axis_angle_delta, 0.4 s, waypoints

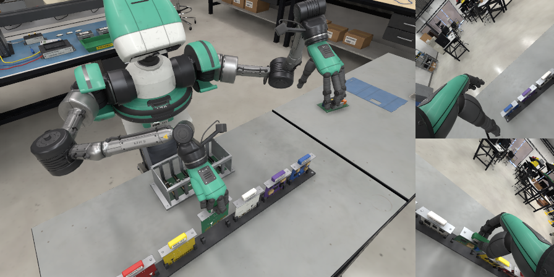R 560 4 170, 0 0 -100, 99 17 0, 8, tips 16 35 124, 25 58 125, 9 58 125, -10 42 56, -22 42 51. L 480 361 365, 0 0 -100, -100 0 0, 96, tips 15 12 123, 21 -106 124, 4 -106 125, -13 -107 122, -28 -104 102. Camera 911 -172 773, -67 31 -68, 43 90 -2

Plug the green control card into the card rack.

right position: -4.9 0.6 5.1; rotation: 0.01 0.01 1.00 20.0; gripper: 0.0; thumb: 0.5 3.5 -1.7; index: -0.5 -1.7 -0.7; middle: -0.3 -1.7 -0.9; ring: 0.0 0.1 0.0; little: 0.1 -0.1 0.1
left position: 0.0 0.0 0.0
